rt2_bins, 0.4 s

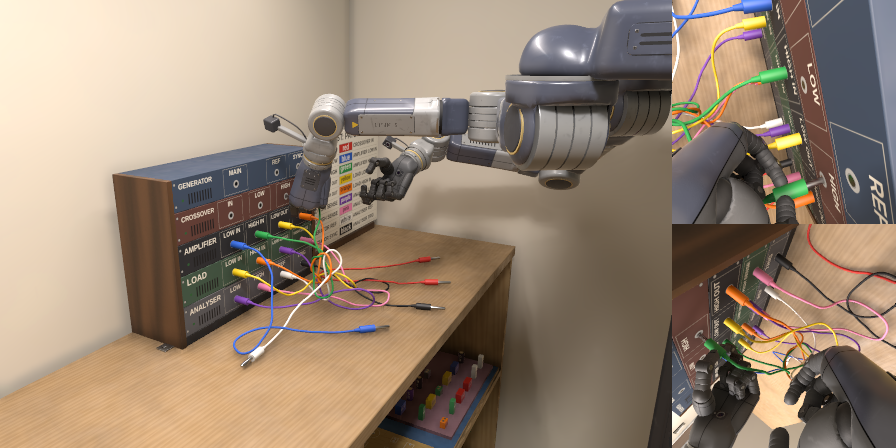R 540 -17 1073, 3 97 25, 18 24 -95, 12, tips 17 28 107, 17 66 108, 7 44 74, -10 41 66, -21 39 59. L 644 71 1029, 62 -63 -47, 9 -53 84, 1, tips 17 -35 106, 18 -57 109, 7 -45 63, -10 -43 56, -22 -42 51. Base. Camera -133 907 1311, 61 -74 -28, -78 -63 -1

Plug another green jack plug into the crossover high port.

0 128 128 128 128 128 128 222 128 128 128 128 128 128 128 128 128 128 128 128 128 128 128 136 130 127 129 128 128 255 128 128 128 128 128 128 128 128 128 128 128 128 128 128 128 128 128 128
